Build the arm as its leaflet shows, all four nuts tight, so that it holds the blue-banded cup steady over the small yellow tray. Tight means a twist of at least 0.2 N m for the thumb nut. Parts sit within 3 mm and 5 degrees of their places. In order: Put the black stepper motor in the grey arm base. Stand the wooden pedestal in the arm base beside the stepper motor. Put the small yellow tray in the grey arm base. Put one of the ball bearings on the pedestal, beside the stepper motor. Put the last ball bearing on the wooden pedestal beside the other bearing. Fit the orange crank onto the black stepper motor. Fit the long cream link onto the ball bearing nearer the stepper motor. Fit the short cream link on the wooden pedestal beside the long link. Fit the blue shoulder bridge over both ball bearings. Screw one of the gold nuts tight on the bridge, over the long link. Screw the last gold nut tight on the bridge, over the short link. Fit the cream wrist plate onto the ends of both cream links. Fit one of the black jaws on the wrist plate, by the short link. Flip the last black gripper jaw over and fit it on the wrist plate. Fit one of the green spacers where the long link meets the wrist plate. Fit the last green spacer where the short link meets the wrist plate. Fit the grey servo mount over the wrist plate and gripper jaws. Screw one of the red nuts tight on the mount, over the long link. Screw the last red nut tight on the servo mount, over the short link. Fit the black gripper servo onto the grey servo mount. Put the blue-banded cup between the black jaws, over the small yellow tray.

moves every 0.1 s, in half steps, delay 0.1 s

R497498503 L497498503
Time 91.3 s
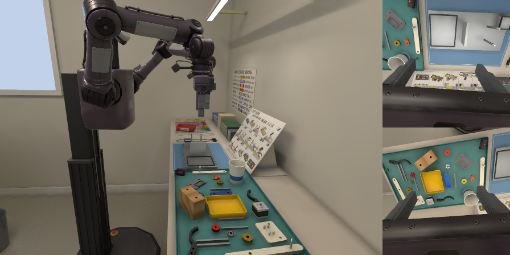C515 R512537438500600500496500600110e440465411 L522545522500600500496500600110e463469571

R497494503 L497496503
R497486503e507488505 L497486503e503490495
R497474503e507474502 L497474503e505476496
R497462503e507462502 L497462503e505464496
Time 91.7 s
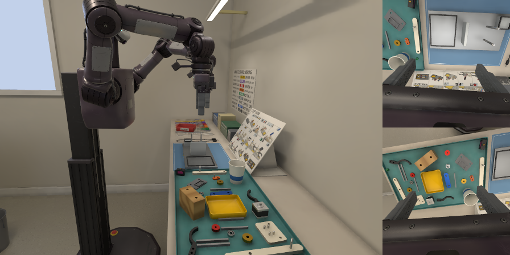C515 R512535438500600500496500600110e440464412 L522543522500600500496500600110e463468571

R497454503e507456505 L497456503e503460495
R497444503e505452509 L497446503e499456493
R497446503e505454509 L497446503e499456493
R497454503e507458505 L497454503e502460493
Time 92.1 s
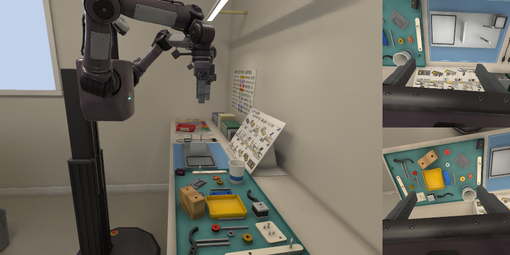C515 R512523438500600500496500600110e440452412 L522531522500600500496500600110e463456571

R497458503e508460504 L497460503e503462495
R498458501e507458505 L497460503e503462495
R498458501e507458505 L497458503e503462495
R497456503e505460503 L497458503e503462495
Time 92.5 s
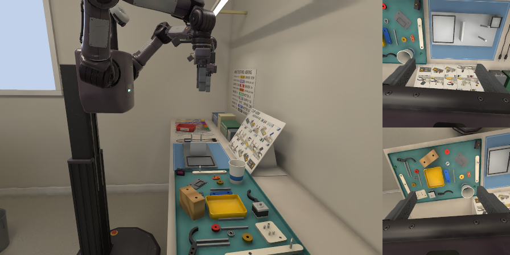C515 R512515438500600500496500600110e440445412 L522523522500600500496500600110e463449571

R495458504e505460503 L496458501e503462495
R495460504e507460502 L496460501e505462496
R497456503e507458505 L497456503e503460495
R498456501e507458505 L497458503e503462495
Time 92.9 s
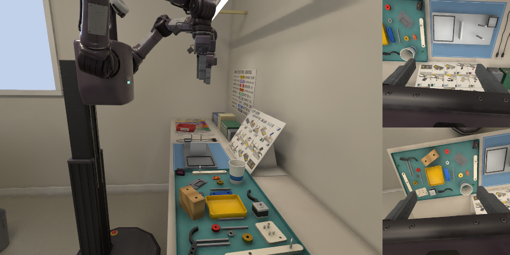C515 R511506438500600500496500600110e440436412 L522514522500600500496500600110e463440571

R497458503e507460505 L497460503e503462495
R497460503e507460502 L497460503e505462496
R497464503e507462499 L495466504e506464498
R497476503e509470498 L495476504e507472499
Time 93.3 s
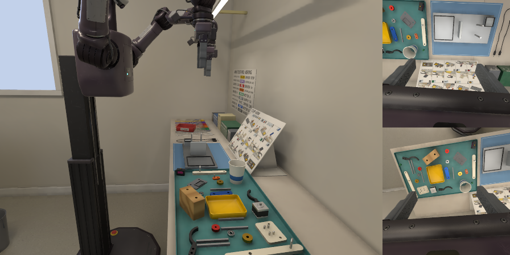C515 R512497438500600500496500600110e440427412 L522505522500600500496500600110e463431571

R497488503
hold
R497498503
hold
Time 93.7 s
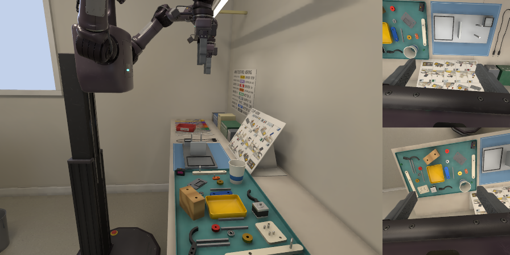C515 R512495438500600500496500600110e440423411 L522503522500600500496500600110e464427572

L497496503
hold
L497500503
L497506500496506501500
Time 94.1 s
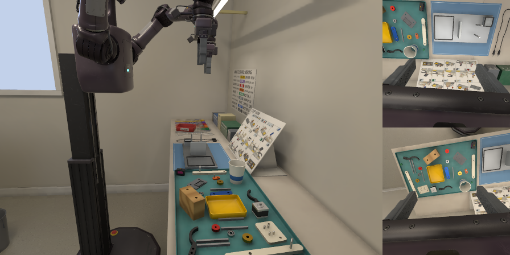C515 R512495438500600500496500600110e440423411 L522503522500600500496500600110e463427571

L496514495493512503500
L495522494488520504500
L495532491482526507500
L494538487478532508500
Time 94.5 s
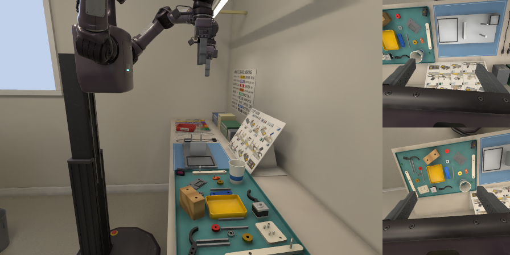C515 R512495438500600500496500600110e440423411 L522507520497600493507507600110e465429574

L492544483472538507500
L491548479465542505500
L488548476460544501500e527560553
L487548477455546498500e526572558
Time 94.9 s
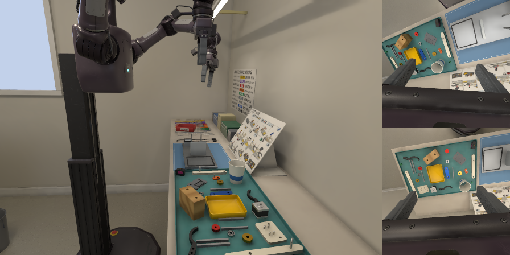C515 R512495438500600500496500600110e440423411 L521517516487596474535529589110e470437583

L484548477451546493500e519576562
L485544479446544487500e510580564
L485538481441540481500e501588568
L487532487439536475500e493592567
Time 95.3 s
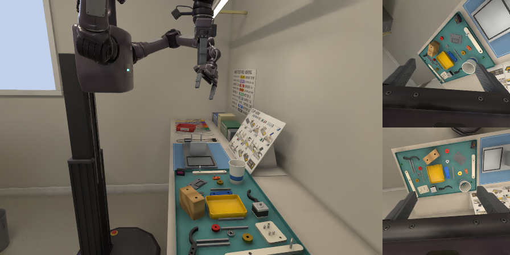C515 R512495438500600500496500600110e440423411 L519528510479581445564554555110e473453597

L490528498437530466500e480592570
L493522508436522459500e465590572
L498516520440514454500e456588569
L500514536444504447500e443584566
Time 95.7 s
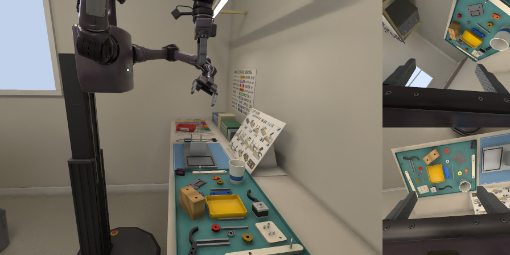C515 R512495438500600500496500600110e440423411 L518534510483554417586549514110e468472613

L505512550451496439500e432576562
L505510563458488436500e424560556
L503510577467482434500e413552552
L499506588478476431500e411536546
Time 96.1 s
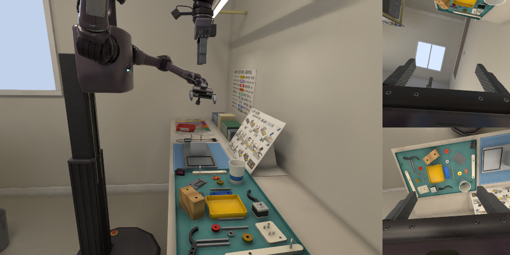C515 R512495439500600500496500600110e440423411 L519537522505525403599508508110e453488627

L495506596486472429500e409522540
L490504603496470431500e411508533
L485502605506468434500e413498526
L479498604513468436500
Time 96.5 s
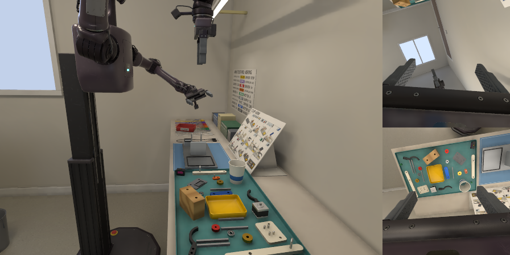C515 R512495439500600500496500600110e440423411 L517538547538507408582452531110e427492638

L475494600519470441500
L473488594524472444500
L469486586527474447500
L469482576529478453500
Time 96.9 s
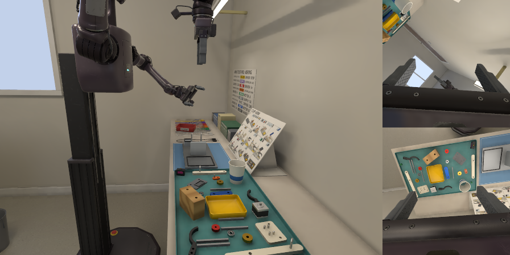C515 R512495439500600500496500600110e441423411 L512537566557502418551421534110e415486640

L470478565530480458500
Re505500503 L470478555530484461500e473458499
L474478547529486466500e486458498
L475478539526488471500
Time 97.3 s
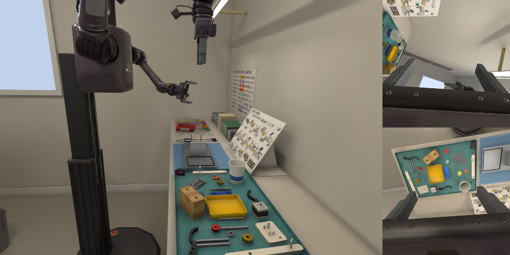C515 R511494439500600500496500600110e441423411 L506532580568501427520404518110e405477641

L480478529521492475500
L484484521518494481500
L489488514513496487500
L491490508509496492500e502488499
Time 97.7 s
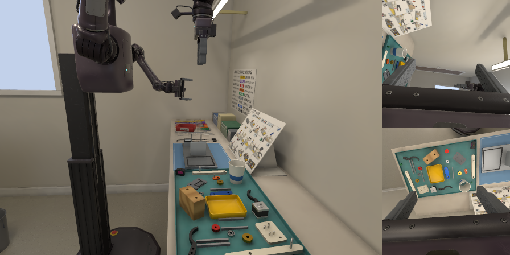C515 R512495439500600500496500600110e441423411 L502529587573500431503400503110e402470640

L494494502505498496500e507490499
Le506500501
hold
hold
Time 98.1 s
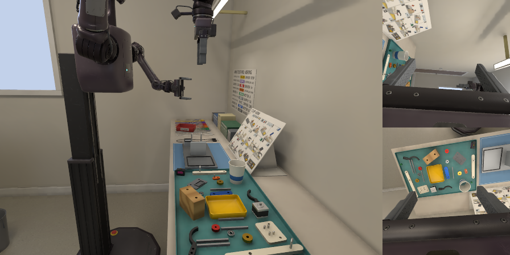C515 R512495439500600500496500600110e441423411 L502528588573500432500400500110e402467639

hold
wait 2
L495496497
hold
hold
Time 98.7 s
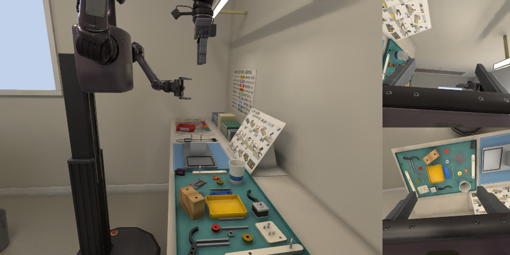C515 R512495439500600500496500600110e441423411 L501527587573500432500400500110e402467639

hold
B500500502
B500498508
B499495519
B499492531
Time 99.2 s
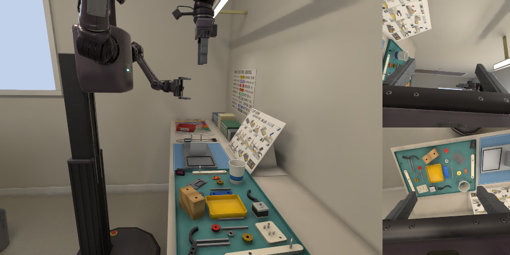C515 R513495440500600500494500600110e442423412 L500528589575500433501400500110e401467639

B499489541
L496498495 B499487550
B498485559
B498484566
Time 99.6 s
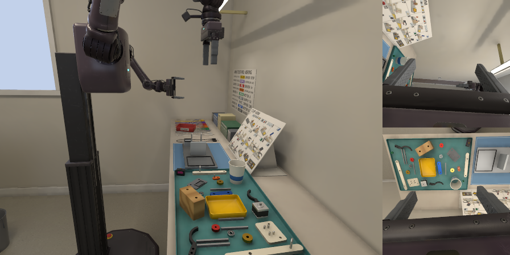C515 R521495452500600500481500598110e453423413 L488528597583500444501400500110e385467634

B499482571
B499481575
B498481577
B498481577
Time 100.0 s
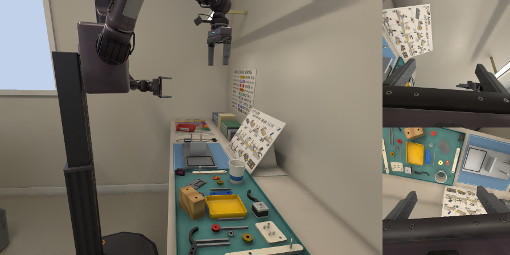C515 R530495473500600500460500592110e472423420 L466528607593500464501400500110e358467621

B499480576
B499481573
B498483569
B498485562
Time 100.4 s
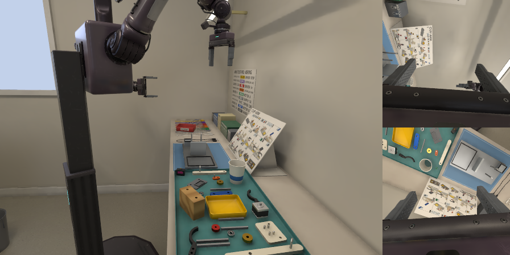C515 R535495496500600500440500580110e490423432 L442528613599500486500400500110e333467601

B499486555
B499488546
B499491536
B499494525
